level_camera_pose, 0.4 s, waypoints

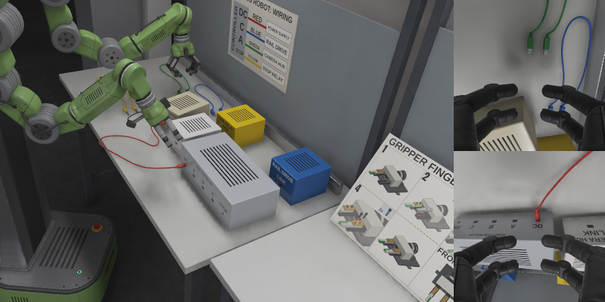R -118 768 1141, 48 87 5, -37 15 92, 30, tips 18 -23 130, 18 23 131, -18 23 130, -18 -23 131. L -125 794 1665, 8 100 -2, 90 -6 43, 29, tips 18 23 130, 18 -22 130, -18 -23 130, -18 23 130. Base. Camera 1726, 4 57 82, 100 -7 0
R471692535548587505463515592030t500500500i500500500m500500500r500500500 L469699666508600498590494543029t500500500i500500500m500500500r500500500 B500500500

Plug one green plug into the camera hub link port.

R471692535548587505464515592030t500501500 L466715675500600500591499541029
